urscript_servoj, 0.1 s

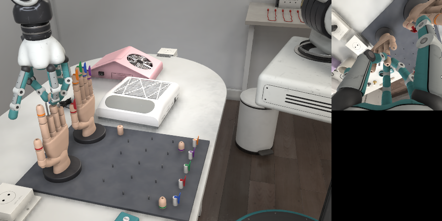R joints -39 50 63 0 68 -155, 592 428 223, -1 -1 -100, -97 -24 1, 10, tips 0 -12 146, 91 -30 145, 9 11 146, -8 11 146, -96 -31 142. Torso joints 684. Camera -13 907 598, 44 -74 -50, -86 -51 -1
servoj([-0.6783, 0.8755, 1.0928, -0.0040, 1.1840, -2.6992])
rq_move(239)
set_thumb([0.000, -0.012, 0.146])
set_index([0.091, -0.030, 0.145])
set_middle([0.009, 0.011, 0.146])
set_ring([-0.008, 0.011, 0.146])
set_little([-0.096, -0.031, 0.142])
set_torso([0.684])

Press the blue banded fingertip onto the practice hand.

servoj([-0.6829, 0.9024, 1.0685, -0.0177, 1.2005, -2.6899])
rq_move(234)
set_thumb([0.001, 0.015, 0.125])
set_middle([-0.010, -0.011, 0.126])
set_ring([0.008, -0.011, 0.128])
